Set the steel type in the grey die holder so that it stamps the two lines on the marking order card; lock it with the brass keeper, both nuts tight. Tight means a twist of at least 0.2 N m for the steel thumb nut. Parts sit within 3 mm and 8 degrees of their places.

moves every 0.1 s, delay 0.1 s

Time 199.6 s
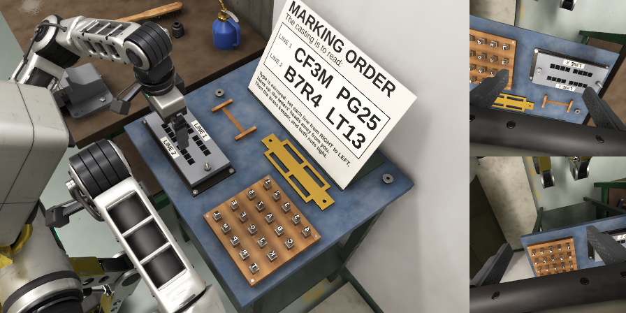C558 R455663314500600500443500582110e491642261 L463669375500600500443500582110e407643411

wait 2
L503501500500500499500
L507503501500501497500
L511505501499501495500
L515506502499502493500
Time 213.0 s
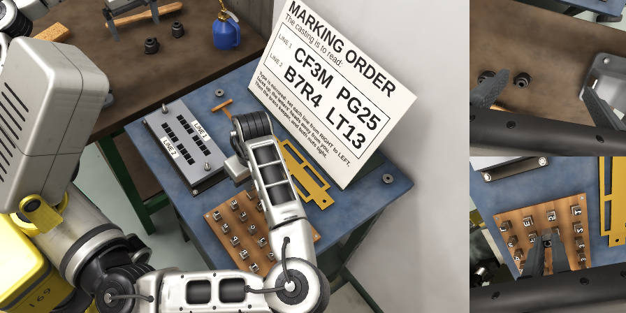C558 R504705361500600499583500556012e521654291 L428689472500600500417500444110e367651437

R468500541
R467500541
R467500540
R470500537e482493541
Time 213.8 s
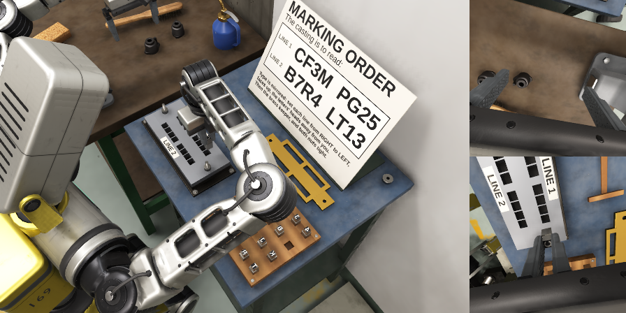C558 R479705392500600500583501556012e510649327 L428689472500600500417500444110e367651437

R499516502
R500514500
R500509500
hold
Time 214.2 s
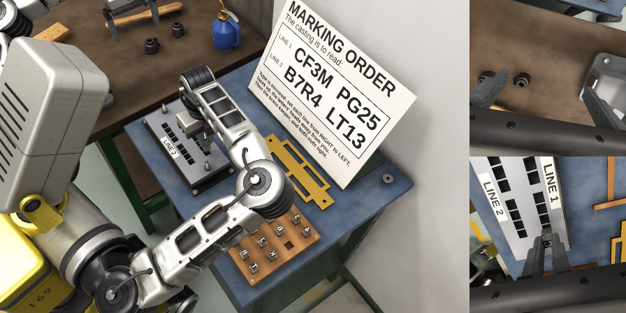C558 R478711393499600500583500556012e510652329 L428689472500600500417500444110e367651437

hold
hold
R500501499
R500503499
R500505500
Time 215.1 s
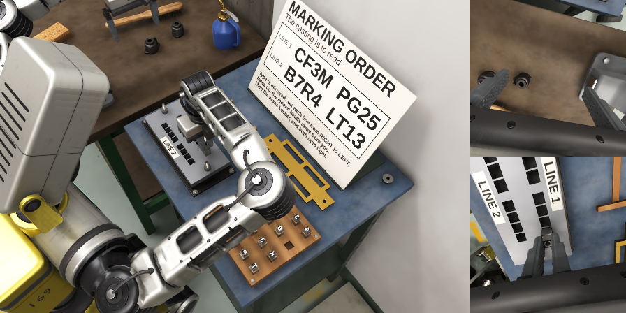C558 R477715393499600500583500556012e510653329 L428689472500600500417500444110e367651437

R500506500
R500505500
R500506500
R500506500
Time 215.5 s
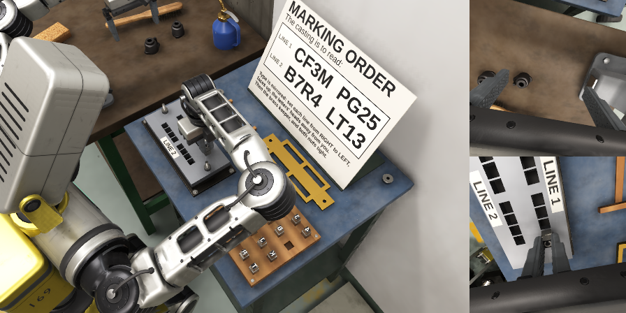C558 R477717393500600500583500556012e511654329 L428689472500600500417500444110e367651437

hold
hold
R500501500500500500515
R500501500500500500513
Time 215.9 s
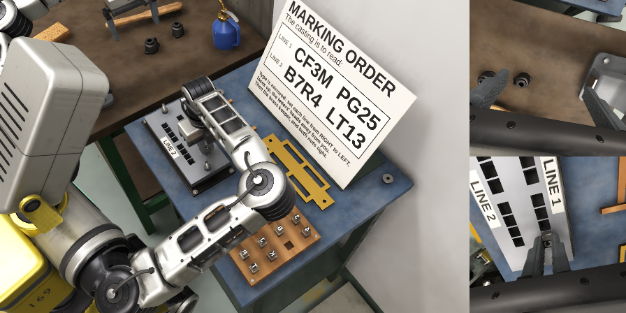C558 R477719393500600500583500556012e511655330 L428689472500600500417500444110e367651437

hold
hold
R500498500
R500488500
R501478497
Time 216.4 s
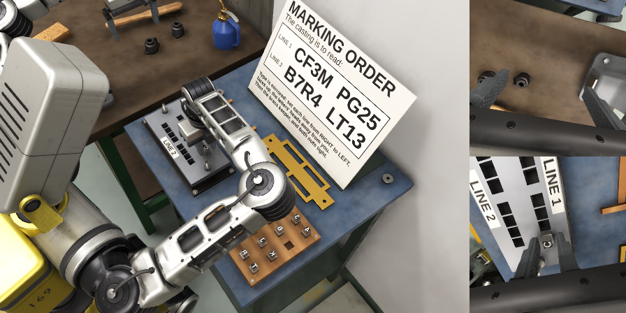C558 R477719393500600500583500556025e511655330 L428689472500600500417500444110e367651437

R507479485
R514487472
R521496460
R525501453e517501451
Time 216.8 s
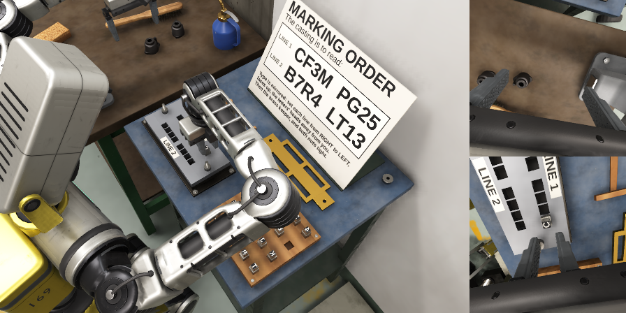C558 R480711387500600500583500556025e513652323 L428689472500600500417500444110e367651437

R526503449
R526503449
R526503449
R525504450
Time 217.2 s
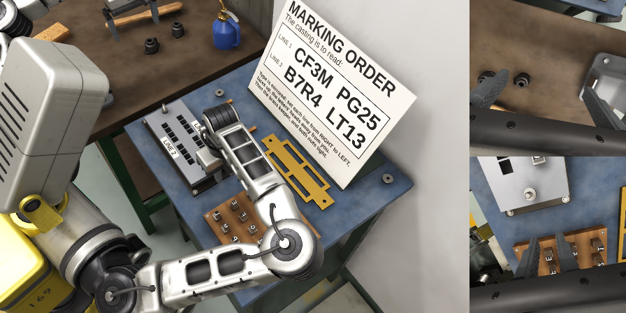C558 R491712367500600501583500556025e520654300 L428689472500600500417500444110e367651437

R521511459
R515517471
R508513485
R503505495e499500495
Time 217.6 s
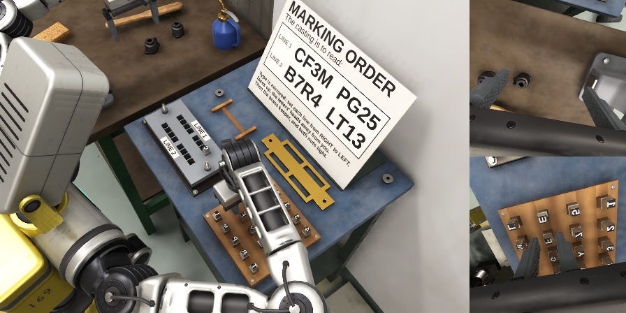C558 R499715351499600501583500556025e521662280 L428689472500600500417500444110e367651437

hold
hold
R500507501
R500513500
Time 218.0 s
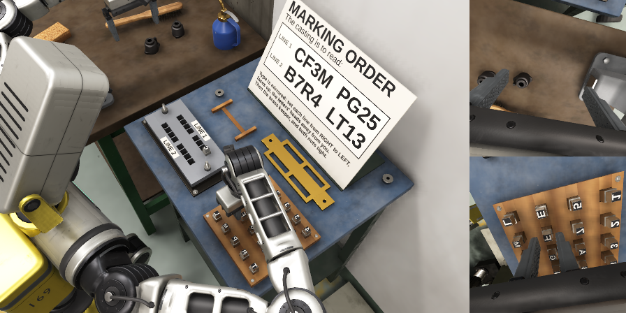C558 R501717348499600500583500556025e521662279 L428689472500600500417500444110e367651437

R500513500
R500508500
R500504500
hold
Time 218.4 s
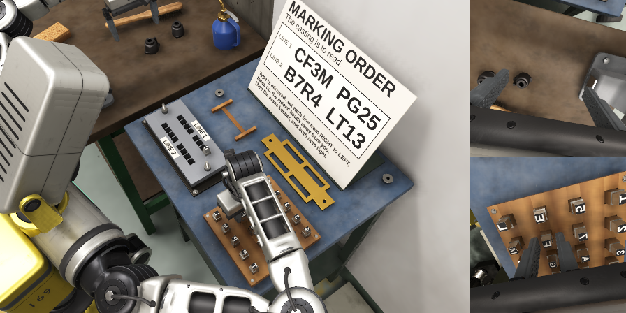C558 R501722348500600500583500556025e522663279 L428689472500600500417500444110e367651437

hold
R500500500500500500475
hold
hold
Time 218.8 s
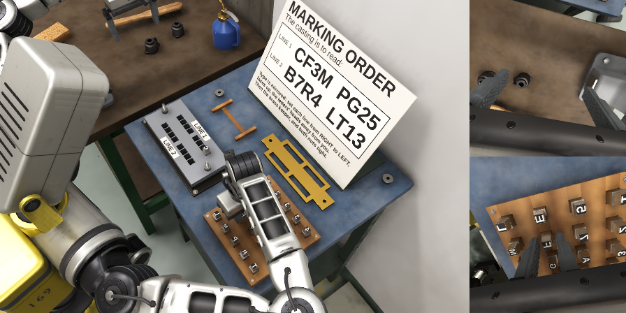C558 R501722348500600500583500556023e522664279 L428689472500600500417500444110e367651437

hold
R500498500
R500489500
R500478501
R499469504
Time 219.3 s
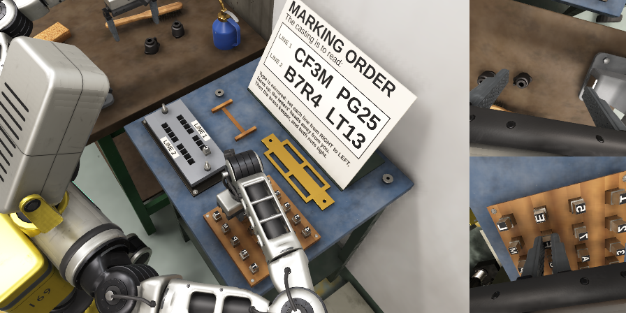C558 R501722348500600500583500556012e522663279 L428689472500600500417500444110e367651437

R496466508
R489470521e497478525
R481477535
R477487544
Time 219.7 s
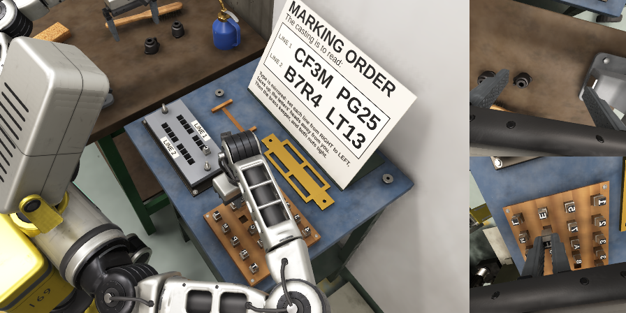C558 R499708353499600500583500556012e521657284 L428689472500600500417500444110e367651437

R475496546
R476500546
R476500546e487491550
R476501546e483491548
